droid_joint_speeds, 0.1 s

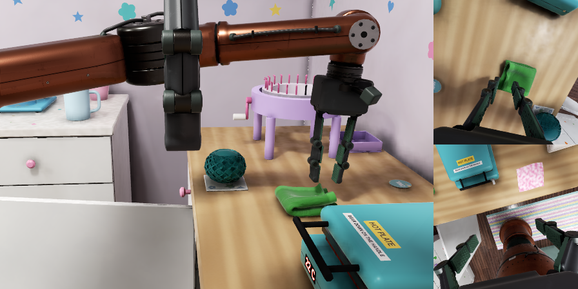R joints 134 45 -81 85 -57 98 -109, 510 26 1041, 0 0 -100, 0 -100 0, 138. L joints 100 54 -73 43 95 -100 -77, 800 438 831, -9 -1 -100, -100 -3 9, 34. Torso joints 181. Camera 504 -363 1145, 9 95 -30, 100 -9 1

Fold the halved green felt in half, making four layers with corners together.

[0.00, 0.00, 0.00, 0.00, 0.00, 0.00, 0.00, 0.00, -0.08, -0.02, 0.02, -0.02, -0.03, 0.06, -0.02, 0.75, 0.000]
